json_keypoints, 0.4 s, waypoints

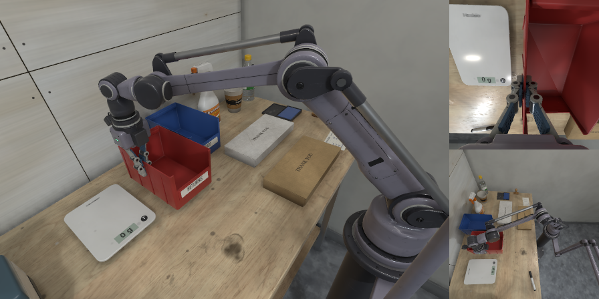R 567 208 121, 0 0 -100, 1 -100 0, 3. Camera 61 436 552, 53 -59 -61, -77 -63 -6
{"arm": {"points": [567.2, 208.2, 241.0, 567.0, 219.7, 121.0, 567.2, 197.1, 120.9]}}

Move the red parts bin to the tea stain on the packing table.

{"arm": {"points": [419.2, 228.2, 247.6, 419.4, 236.0, 127.4, 419.6, 216.1, 127.8]}}
